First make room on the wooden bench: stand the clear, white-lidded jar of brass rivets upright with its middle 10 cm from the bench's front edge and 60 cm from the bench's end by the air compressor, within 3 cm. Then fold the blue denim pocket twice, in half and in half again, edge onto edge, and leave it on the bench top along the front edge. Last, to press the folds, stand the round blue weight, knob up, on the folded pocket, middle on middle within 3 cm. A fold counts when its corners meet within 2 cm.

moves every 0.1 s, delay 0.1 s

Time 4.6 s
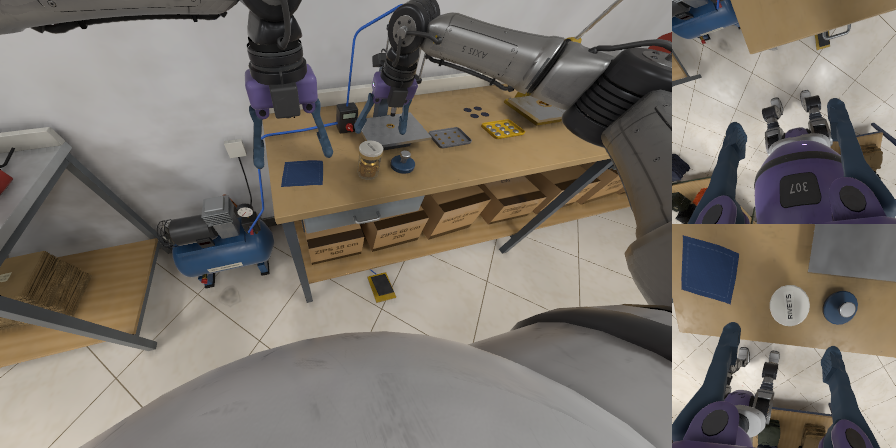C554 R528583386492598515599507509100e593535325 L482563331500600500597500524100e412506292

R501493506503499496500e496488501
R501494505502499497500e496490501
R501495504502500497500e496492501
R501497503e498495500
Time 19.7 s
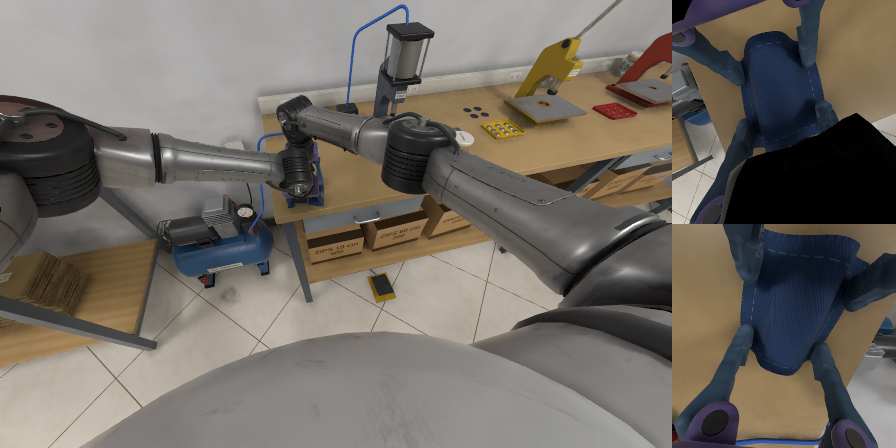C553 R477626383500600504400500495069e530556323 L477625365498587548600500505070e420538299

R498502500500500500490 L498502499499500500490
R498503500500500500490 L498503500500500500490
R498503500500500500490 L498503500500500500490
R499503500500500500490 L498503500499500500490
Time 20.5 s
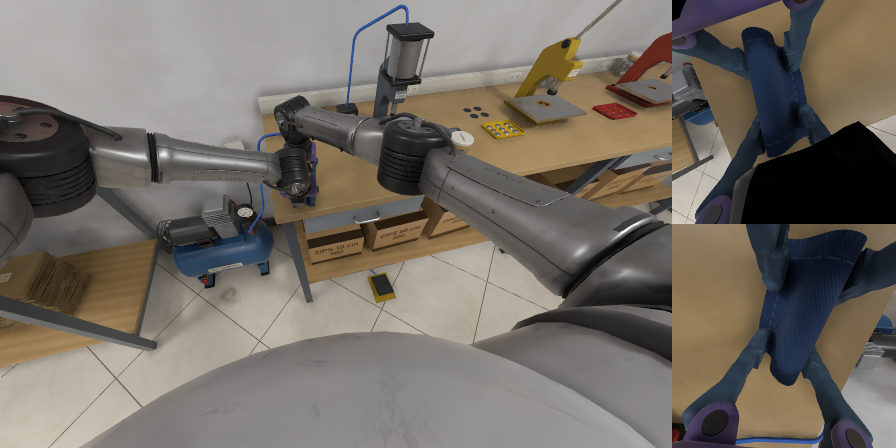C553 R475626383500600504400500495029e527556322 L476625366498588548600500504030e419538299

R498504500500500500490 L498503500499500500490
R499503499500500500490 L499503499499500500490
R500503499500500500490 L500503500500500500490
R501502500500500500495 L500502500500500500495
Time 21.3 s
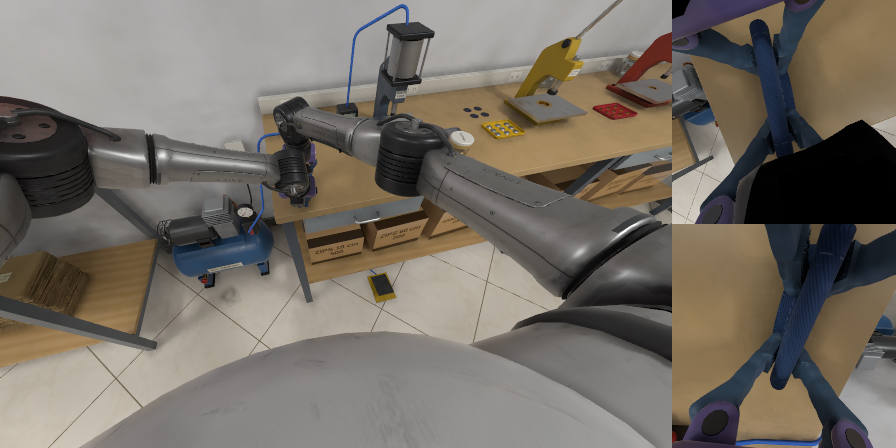C553 R475626383500600504400500495003e527556322 L476625365498588548600500504002e419539299

R500494501 L500494500499500500532
R499492500 L500492500
R500492499 L500492499500500500534
R500494500 L500494497
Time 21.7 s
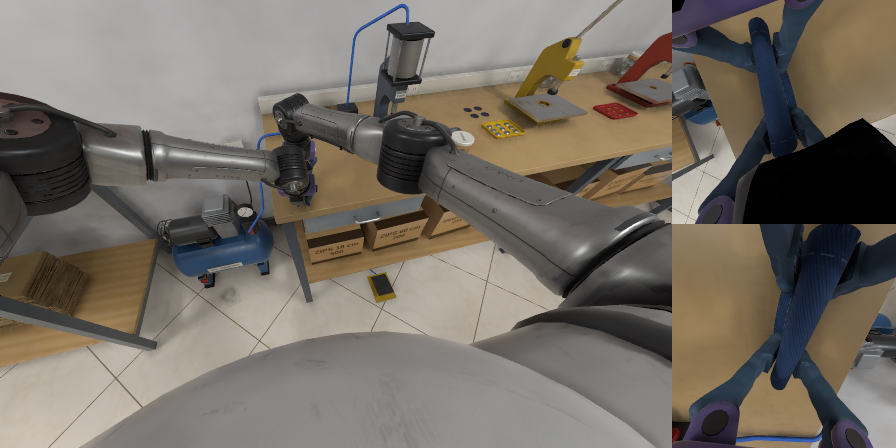C554 R475624383500600504400500495003e529555323 L476623365498588548600500504039e418537299

R500497501 L500496492
R499498500 L501494483
R500498500500501502500 L501489475
R499496502499503509500 L502480473
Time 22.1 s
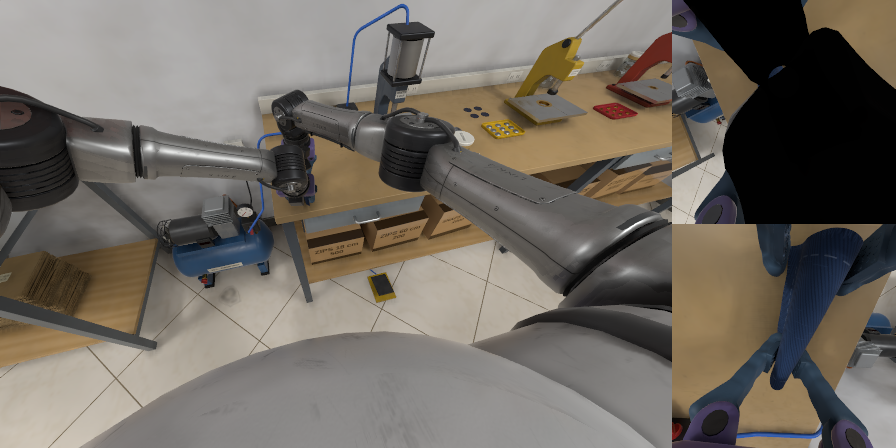C554 R475623383500600504400500495003e530554323 L476620359498588548600500504040e415533298

R497495504498504517500 L502475477
R497495505498505521500 L501483486
R497495504498505522500 L500494495
R497495504499505522500
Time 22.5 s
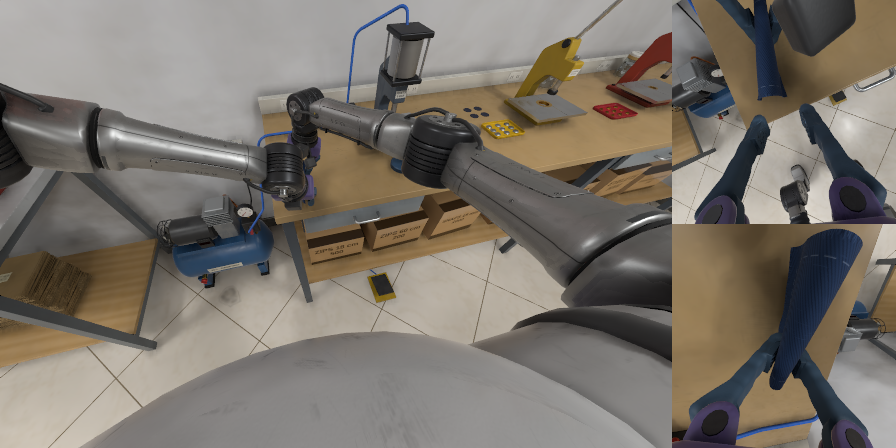C554 R473620385471596503404471503003e546559327 L476612351498588548600500505040e412527297

R498495504500504521500
R499496503501504521500
R499497502502504522500
R499497502503503522500
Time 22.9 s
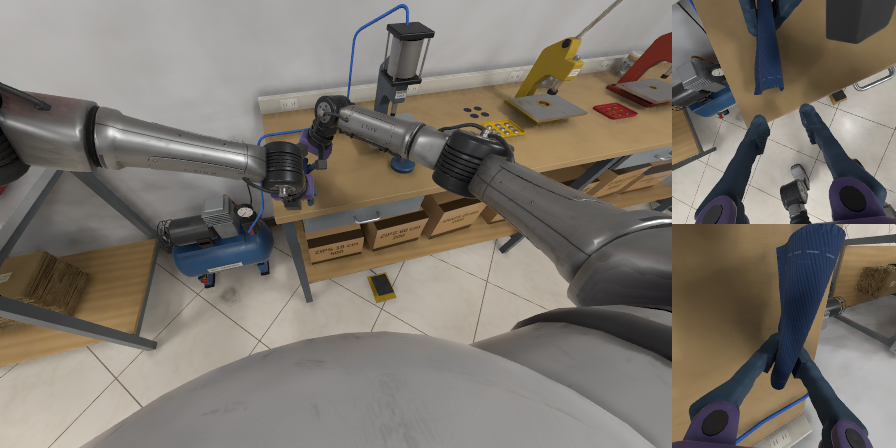C554 R473618386443582507419442508003e561567326 L476612351498588548600500504040e412527297

R500497502503503522500
R500498501503504522500
R501499501504504522500 L500501501499500500490
R502500501504503521500 L499502507494503501500
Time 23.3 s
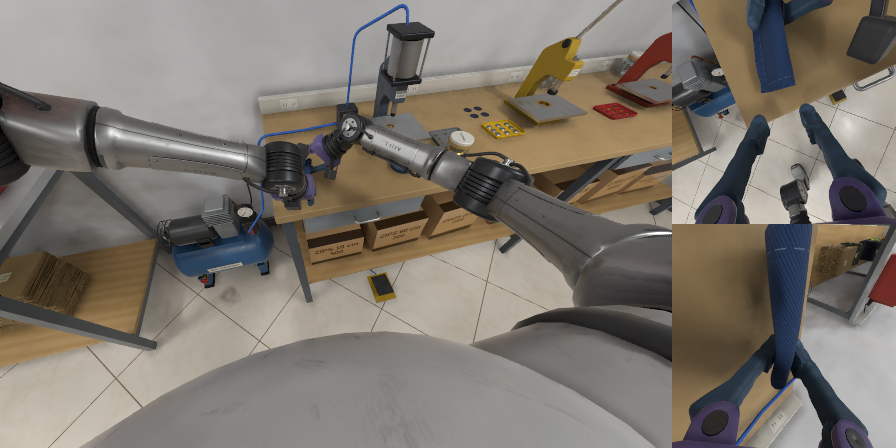C554 R473617387420558515442419507003e571578319 L476612351498588547600500504039e412527297

R503502501503503519500 L499503514489507501480
R506507500503502514500 L499504517487508501500
R508513498503500508500 L499504517487508501490
R509516498502499506500 L500503518487508501500
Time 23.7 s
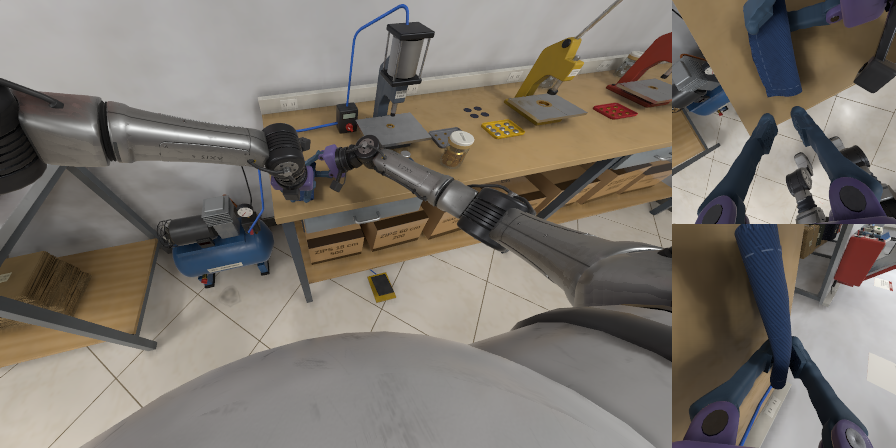C554 R475619387411540519460409505003e573588312 L476614357500594533600502495015e415531298

R508515498502499505500 L499504517487509501491
R505509499501500503500 L499504517487509501500
L499503515488508501500
R500502499500500500500 L500502509493505500500
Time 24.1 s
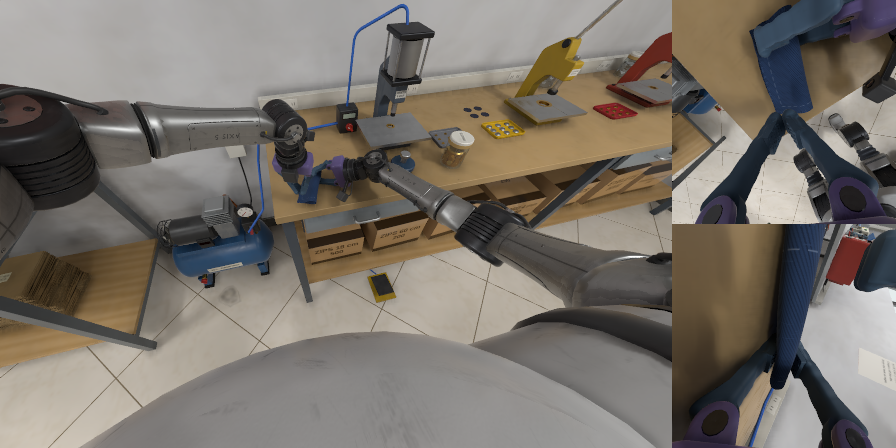C554 R478623386408534520466406503003e572591310 L476615365502599510598500480000e426539300

L500501503498501500500
hold
hold
R503502499 L504508506
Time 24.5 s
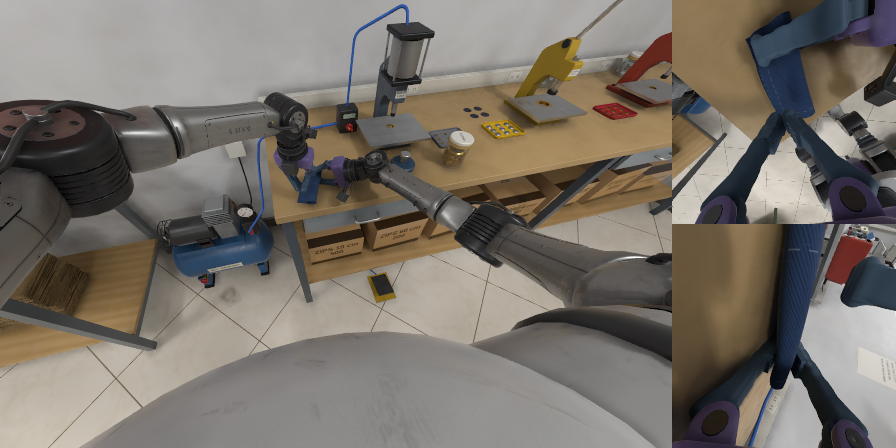C553 R478623386408534520466406502003e572591309 L476615366502600508598500479000e427540300

R506501498 L508516510
R509502498 L510519509
R509501498 L509518506
R508501498 L508517503
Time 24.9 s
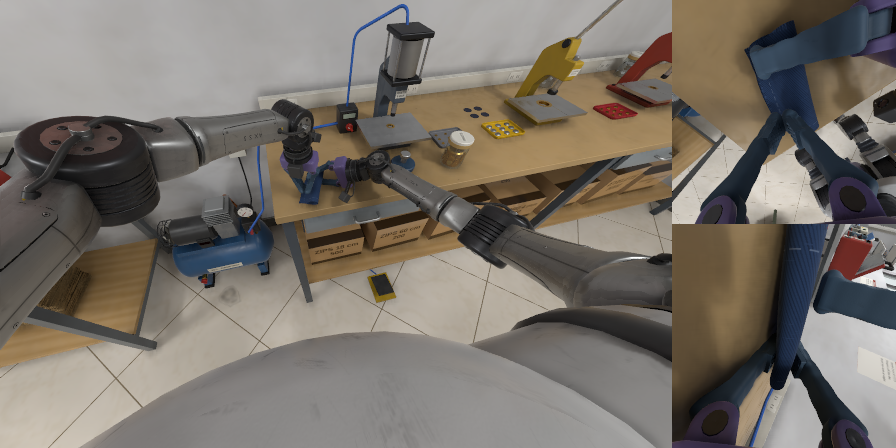C554 R480623385408534520466406502003e575592309 L479622369502600508598500480000e437547300

R507501499 L507515502
R508501499 L507509501
R507500499500500500526 L507503500
R502495499 L505503499
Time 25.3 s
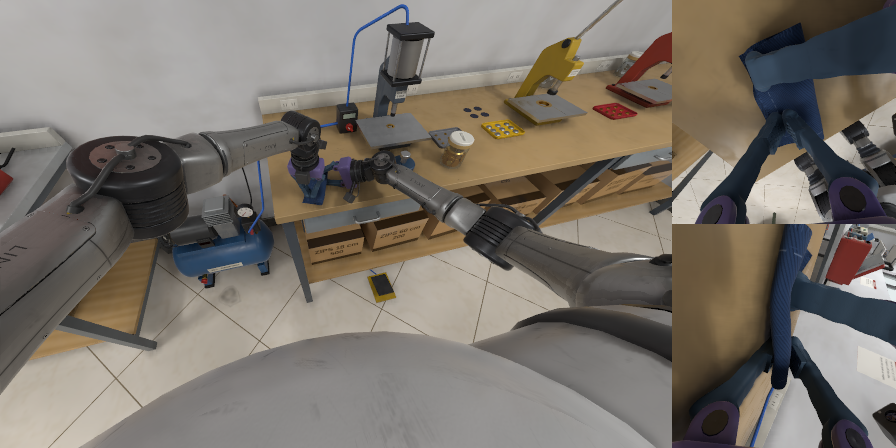C553 R484623385408534520465406502003e578592308 L483626370502600509598500480000e442549299

R497490500
R498495500
R500501502
R504501511
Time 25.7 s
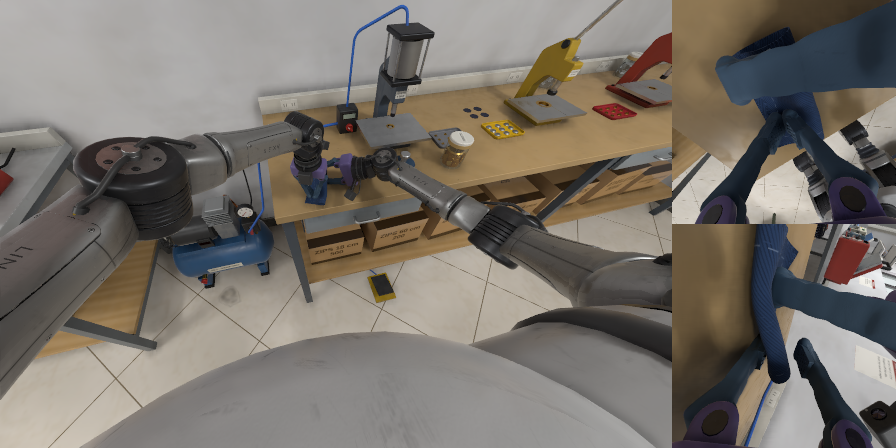C553 R483620385408534520466406502028e578591309 L483626370502600509598500480000e442549299

R509500522500500499503
R510493526499500497500
R507484524498500494512 L500501499
R503478514500496490500 L499490498
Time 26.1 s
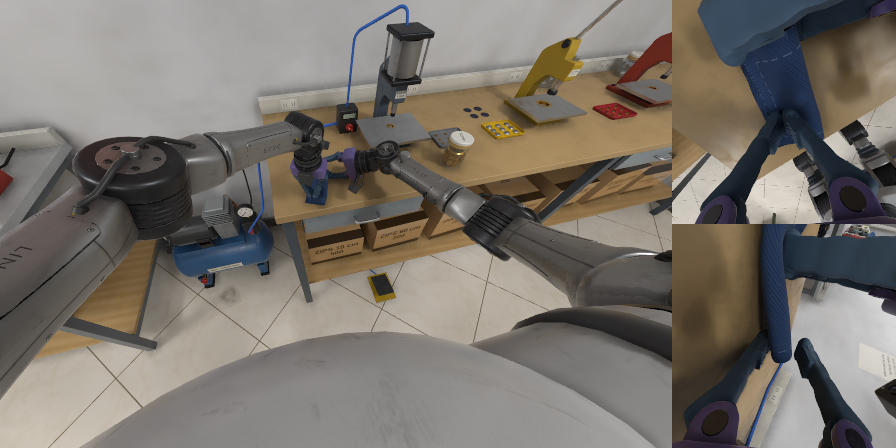C554 R487617394410539519461408504041e575585314 L483626370502600509598500480000e442549299

R502477503502491485507 L497477496
R502483495506486483500 L490468487
R501492491509481484508 L483468476
R501498488510479484500 L477471470
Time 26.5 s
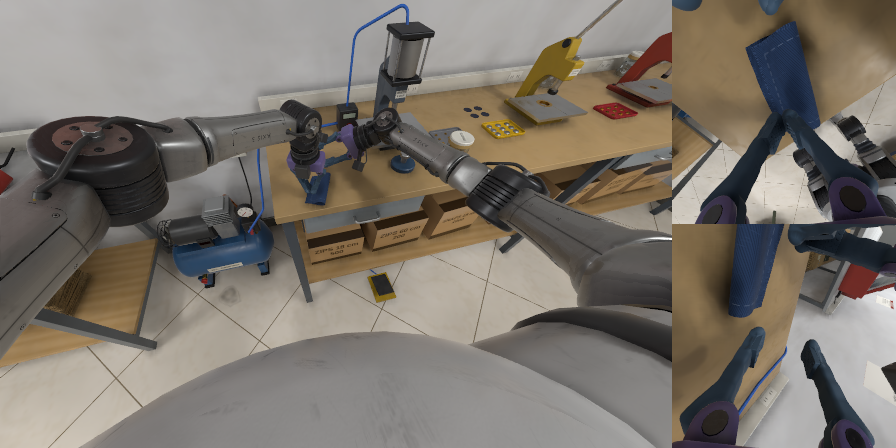C553 R487610394417556508444418491052e573573322 L480616366502600509598500480000e427539300

R500498487510479484507 L476474467e453468491
R501497487510479485500 L475475465e457469488
R501497487510479485508 L474475465
R501498487510479484500 L474476466
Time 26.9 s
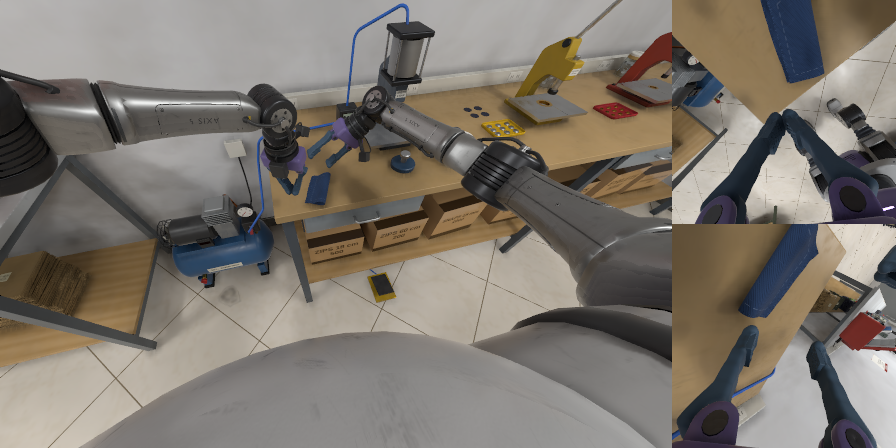C554 R488609388433574493435436459067e569565326 L470605351502599510598500480000e408525295

R501499487509479484507 L476477466
R502497488509479484500 L479480471
R502497488510479484508 L483484477
R502498488510479485500 L491491487
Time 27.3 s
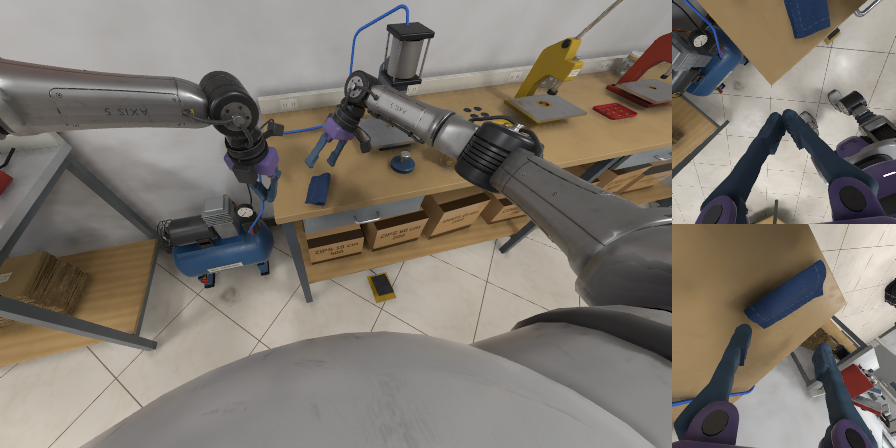C554 R488608383456589487440460431082e564558329 L460595338502599510598500479000e394518288

R503498488510479485507 L497497496
R502497489510479484500
R502497489510480484508
R502497489509480485500
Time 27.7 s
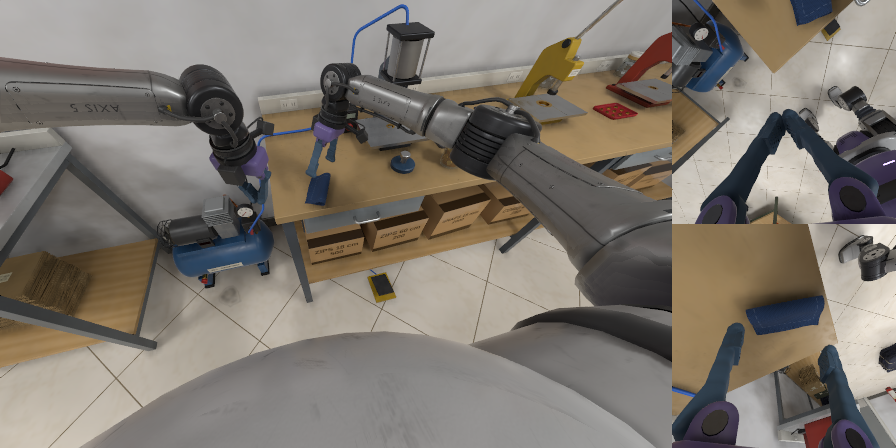C554 R489607378482598492459485410097e560553330 L458594336502600509598500480000e393518287

R502497491508482487500
R501498495505489491500
R500499498502495496500
hold
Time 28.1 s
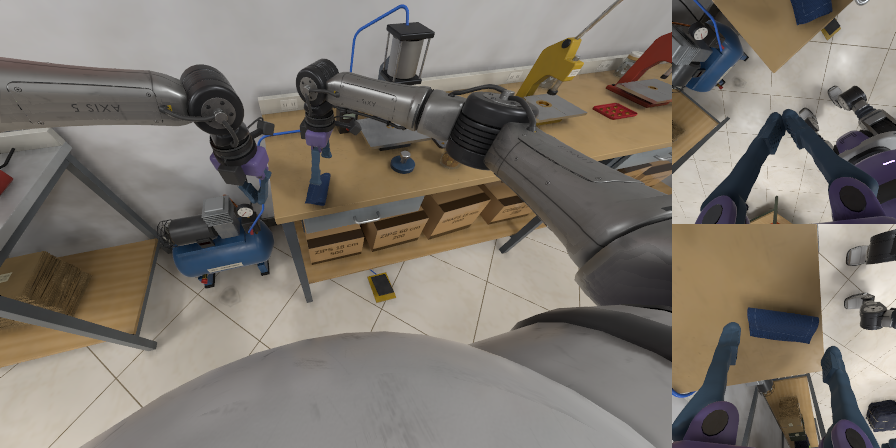C554 R490606374500600500479500402100e557550330 L458594336502600509598500480000e393518287

hold
R501516500500495500491
R502532501500491500490
R503539501500493500500
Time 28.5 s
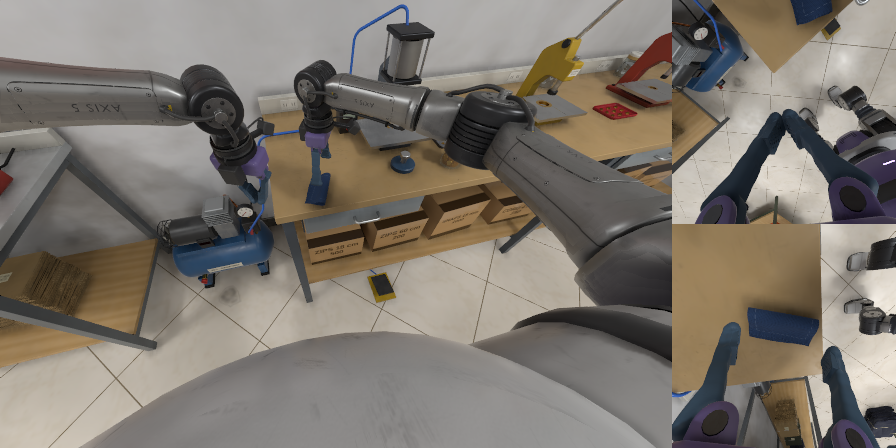C553 R490611374500600500484500401100e557553330 L458594336502600509598500480000e393518287

R502538501
R501530501
R500520500
R500509500
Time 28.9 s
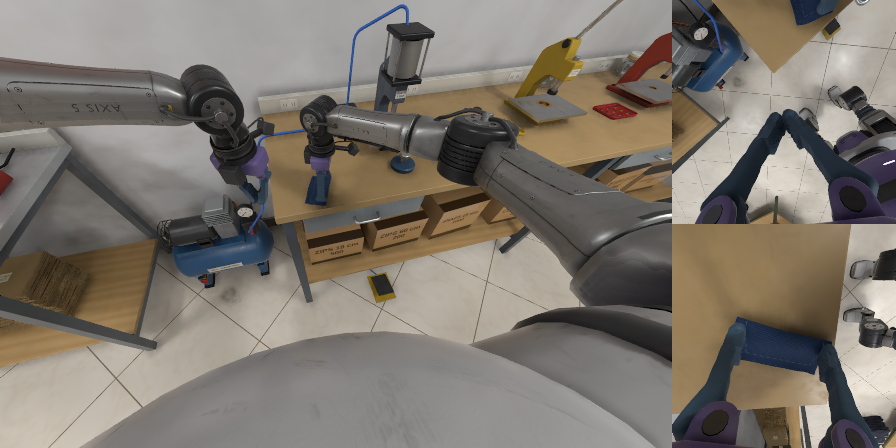C554 R491626375500600500488500401090e555559328 L458594336502600509598500480000e393518287

R500503500
hold
hold
R500502500500500500490
R499502500500500500490
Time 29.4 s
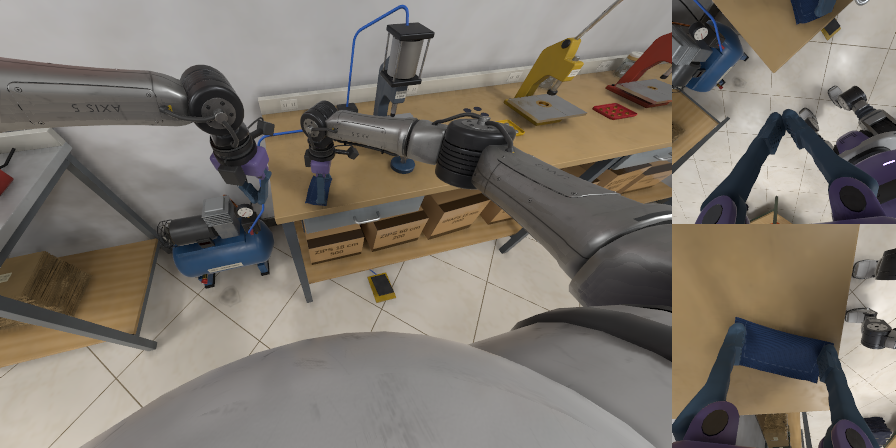C553 R491626375500600500488500401090e555559328 L458594336502600509598500480000e393518287

R499502500500500500490
R499502500500500500490
R498502500500500500490
R498502500500500500490
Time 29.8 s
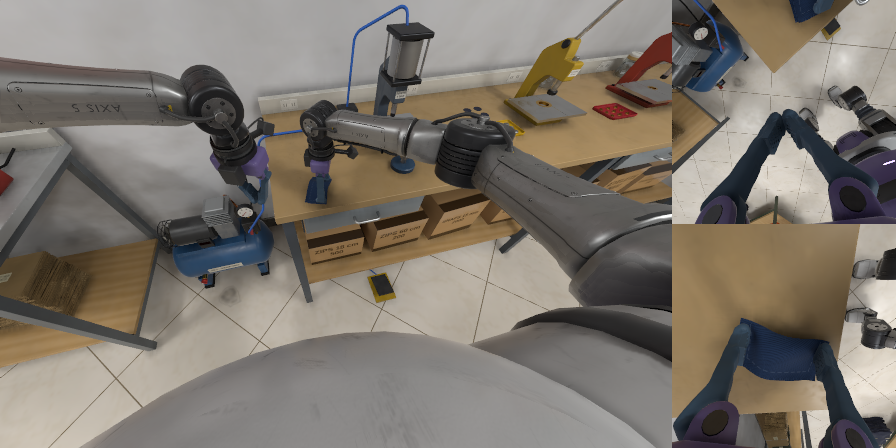C553 R490626375500600500489500401071e554559328 L458594336502600509598500480000e393518287

R499502500500500500490
R500502500500500500490
R499502500500500500490
R499503500500500500490
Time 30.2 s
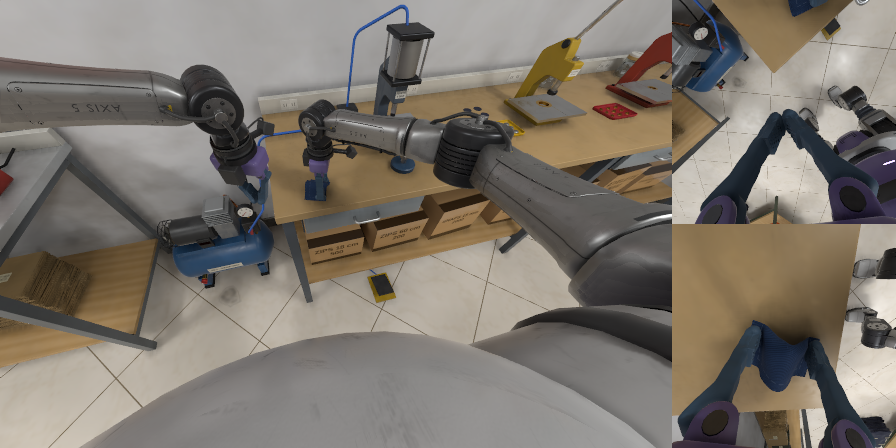C553 R490626375500600500489500401053e554559328 L458594336502600509598500480000e393518287

R499503500500500499490
R499503500500500499490
R499503500500500500490
R499503500499500500490
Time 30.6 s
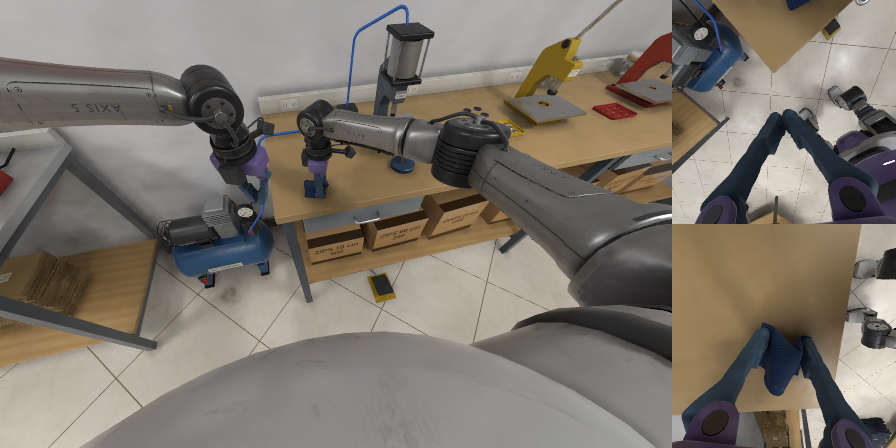C553 R489626375500600500489501401031e553559328 L458594336502600509598500480000e393518287

R499503500499500500490
R499503500500500500490
R499503500500500500490
R499502500500500500492
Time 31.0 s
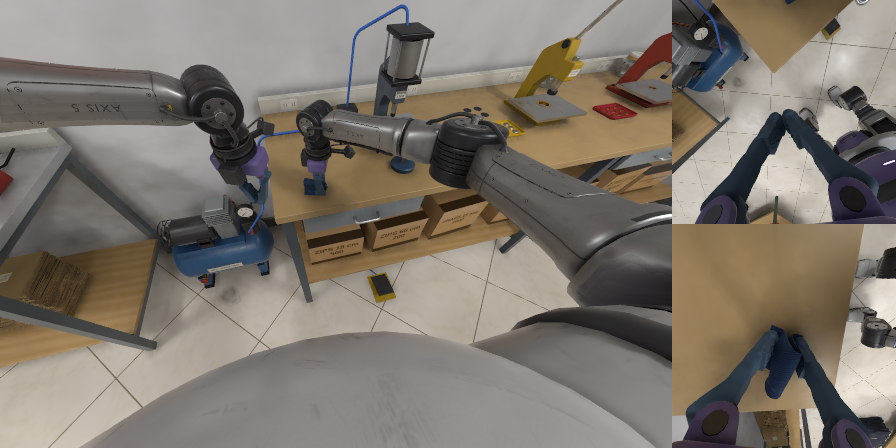C553 R489626375500600500489500401013e552559328 L458594336502600509598500480000e393518287

R499502500500500500495
hold
R500501499
hold
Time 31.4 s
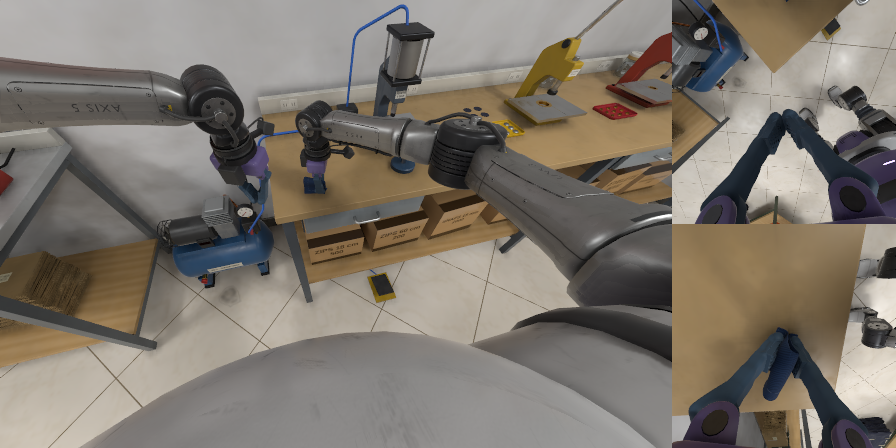C553 R488626375500600500489500401004e552559328 L458594336502600509598500480000e393518287

hold
R501498502506494501500
R502496504513487502500
R502494504516484502500
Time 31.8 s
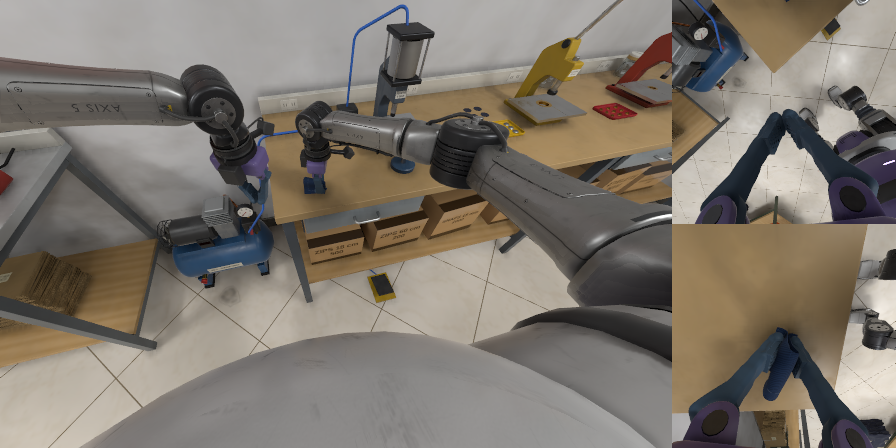C554 R489626376499600507496507400004e557558328 L458594336502600509598500480000e393518287

R501494504515484502500
R500494504515484502500
R500495504515485502500
R500495504515485503500
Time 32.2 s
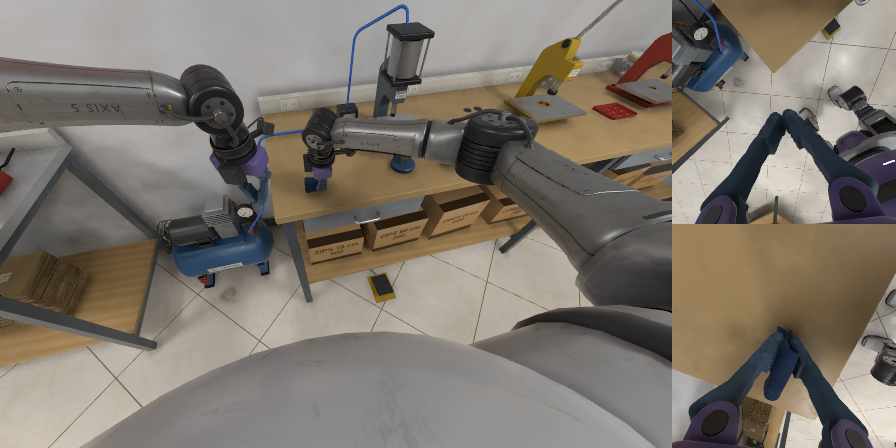C554 R489623377492595529519530407004e566557329 L458594336502600509598500480000e393518287

R499496504515485504500
R498497504515485506500
R497498503515485507500 L501501502
R497498503515485508500 L506507509500501500500
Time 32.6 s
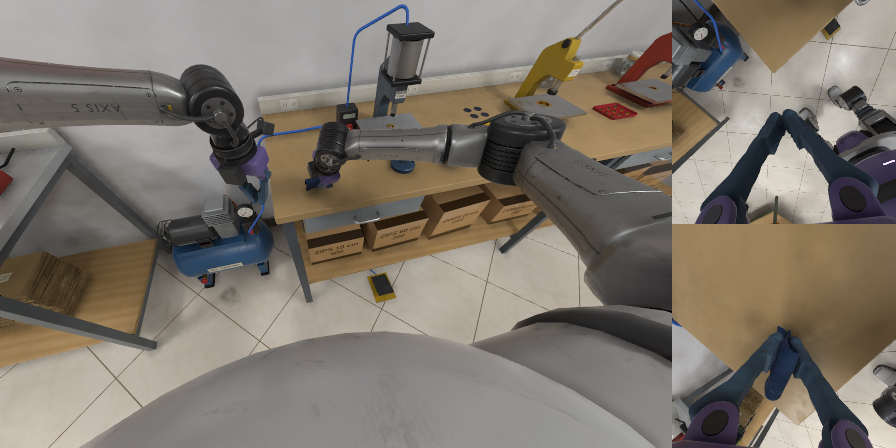C554 R488622379474584549538555425004e576558327 L458594336502600509598500480000e394518287

R497499503514485509500 L513513518500502500500
R497499503514485508500 L518519526501503500500
R496499503515485508500 L521522531501503500500
R496499502515486508500 L522523533501503500500
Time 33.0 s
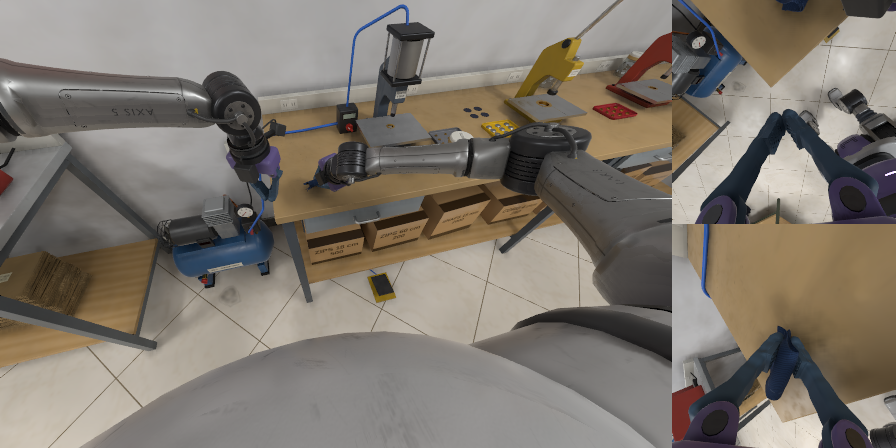C554 R487621380456570556544572446004e585562324 L464600345502600509597500476000e404525294

R497500501514486508500 L523523533502503499500
R497501500515486508500e517533479 L522523533502503499500
R498502499515487508500e514553467 L521522532502503500500
R503505497515491507500e509562457 L518517525502502500500
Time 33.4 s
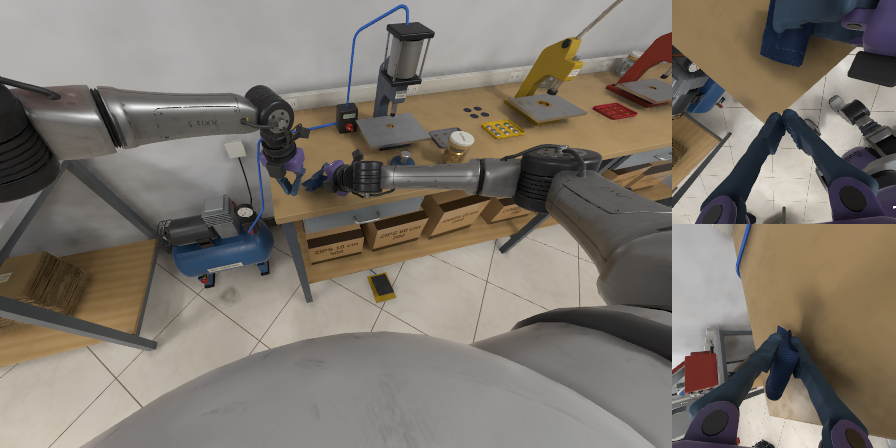C554 R485621380434548558543587477004e592576315 L475611361503599510596500471000e420535299

R507507496515495506500e503560452 L514513519502502500500
R508507496511498504500e499542462 L508508513
R505505499506500502500 L504503506
hold
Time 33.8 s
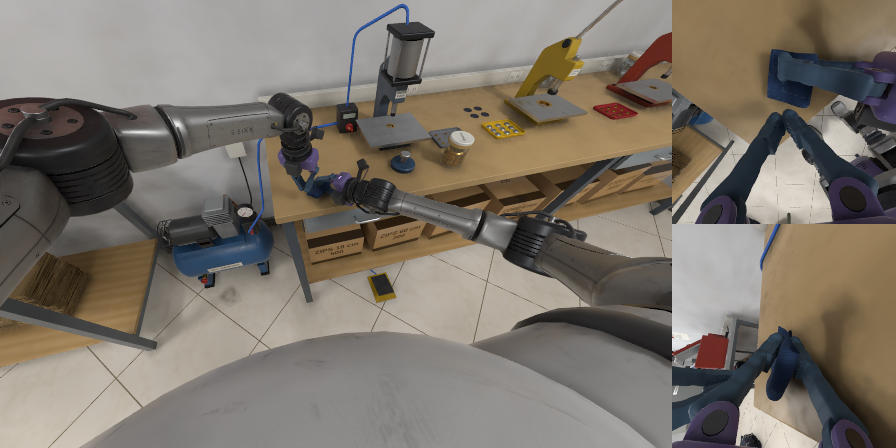C554 R487623379428534561538592494004e592593300 L479615366503599511595500470000e429540300

hold
hold
hold
hold
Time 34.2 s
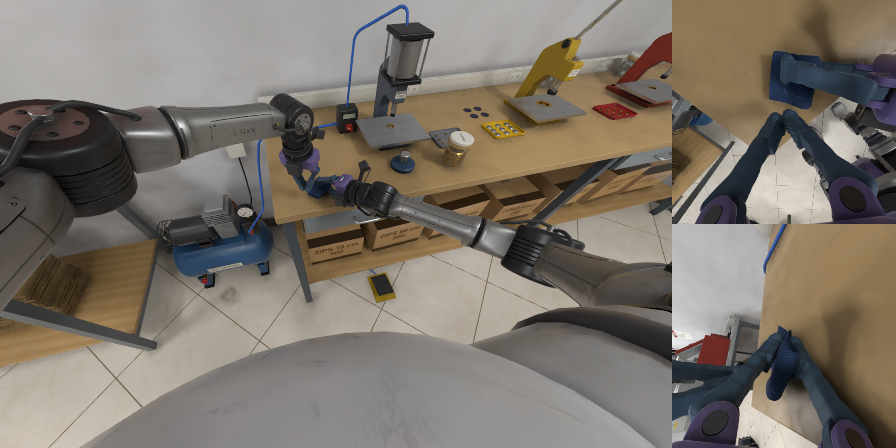C553 R487623379428534561538592494004e592593300 L479615367503599512595500470000e428540300

hold
hold
hold
L504509505
L507517509
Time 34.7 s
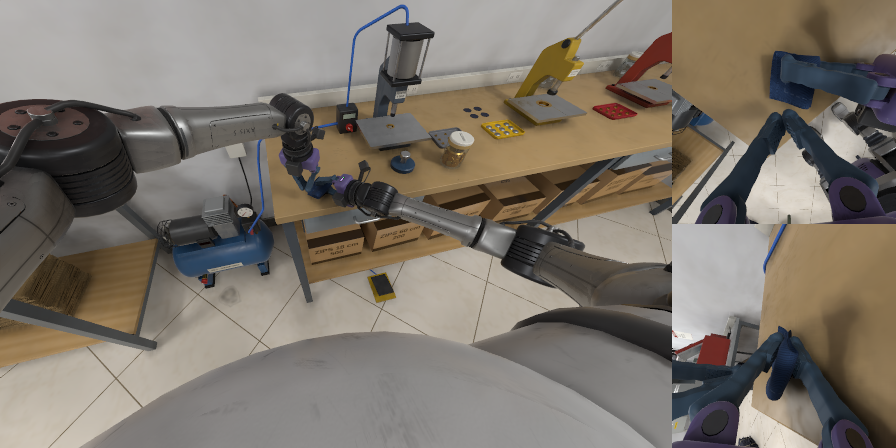C553 R487623379429534561538592494004e592593300 L479616367503599512595500470000e430541300

L508519508
L505518506
L503517504
L502515503
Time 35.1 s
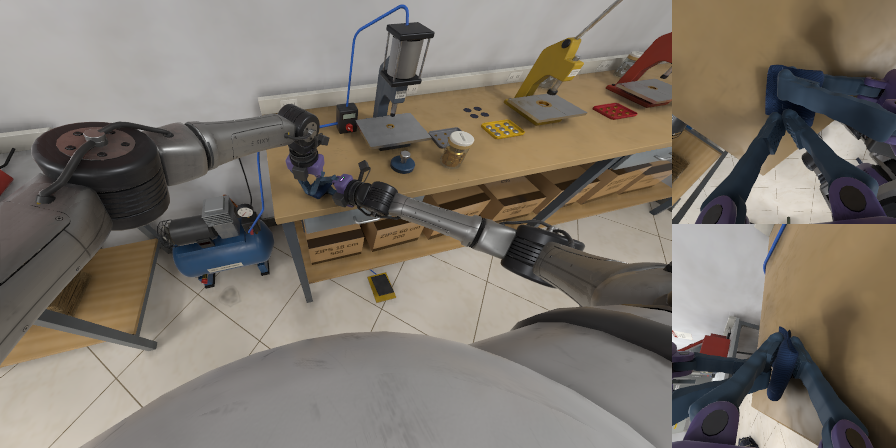C553 R487623379429534561538592494004e592593300 L482624370503599511595500470000e438548300

L501509501
R499501500499500500524
R497496500 L499503500
R495491500e497502501
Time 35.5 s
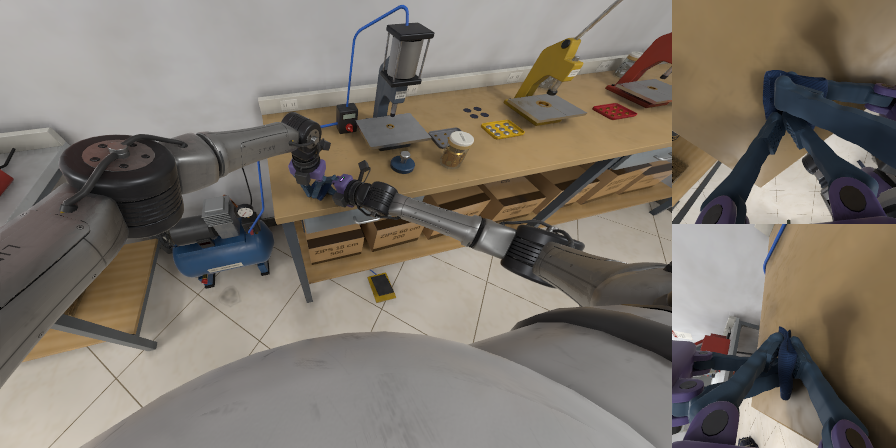C553 R487623379429534561538592494004e592593300 L483626371504599512595500470000e439549300

R495491501e496503500
R499498502e499500500
R507501509e502496503
R514499518499500499504e505491507
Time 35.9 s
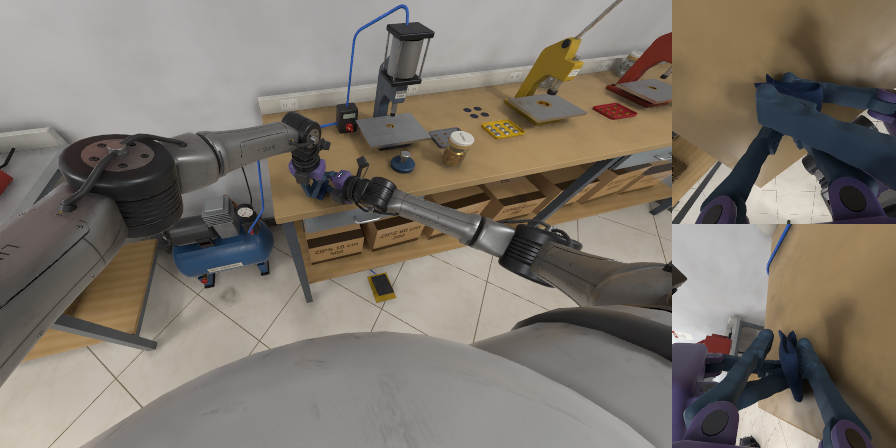C553 R486620380428534561538592493028e592593301 L483626371504599512595500470000e439549300

R517492521496501499500e507485512
R516485520493502498507e509477517 L499501500
R516477515489501493500e511464524 L498490500
R518474510486499487506e512455527 L494477500500500500519
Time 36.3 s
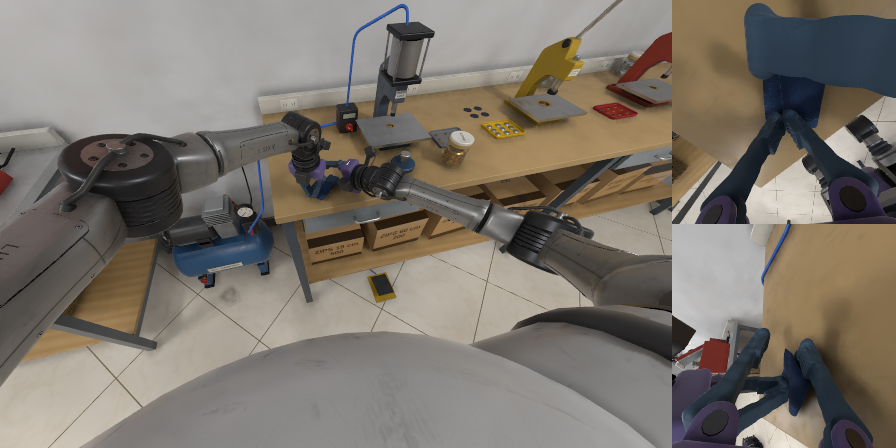C554 R493615388431541559541590485039e596583308 L483626370503599511595500470000e438548300

R523479503487495481500 L484469495
R527486498489491478505 L473468489500500500540
R530490497490490476500 L466471485499500500540
R531491498490490476505e499482508 L463474483499500499540e453473492
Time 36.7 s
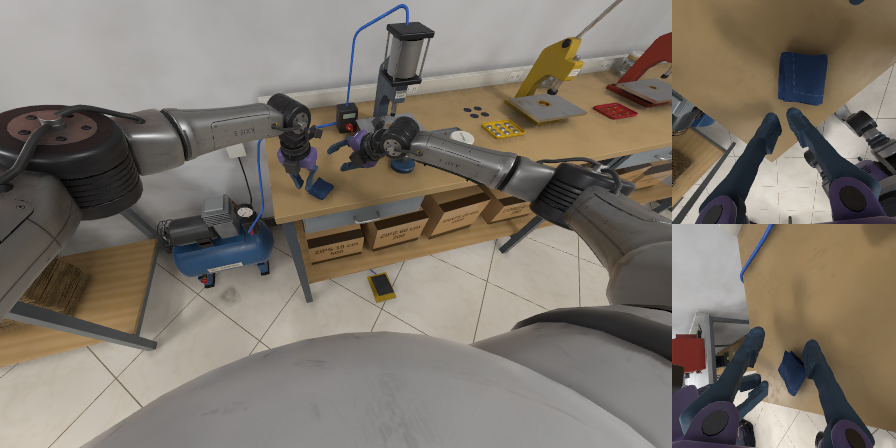C554 R504607389443569544566571475050e600565316 L474613368503599512595501470034e421537300

R530492500490490476500e491475514 L461475482499500499522
R531493501490490476503 L461475482499500500530
R538492506492491479500 L461476482
R545494511494493483500 L462477482499500500522
